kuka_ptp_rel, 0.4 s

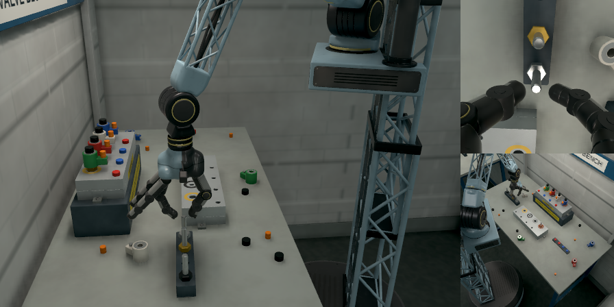R joints -62 57 -11 101 23 25 15, 452 532 115, 0 0 -100, 94 33 0, 26, tips 0 -25 176, 30 125 157, 0 24 178, -30 124 157. Torso joints 768. Base. Camera 123 1445 684, 20 -90 -39, -97 -23 1

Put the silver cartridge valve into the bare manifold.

PTP_REL {A1 0.36, A2 1.47, A3 0.55, A4 -0.58, A5 0.16, A6 -0.99, A7 -0.14}
GRIP(18.3)
SET_thumb({thumb_x 0.0, thumb_y 4.1, thumb_z 0.1})
SET_middle({middle_x 0.0, middle_y -4.1, middle_z 0.1})
